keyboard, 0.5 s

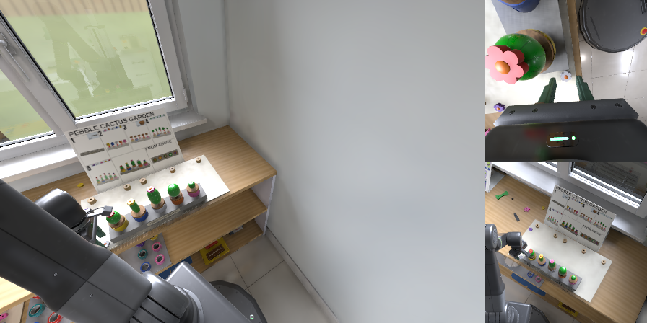R -507 654 280, 1 100 0, 46 0 -89, 39. Base. Camera 702, 0 68 73, 100 0 0

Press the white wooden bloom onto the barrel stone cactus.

> f6
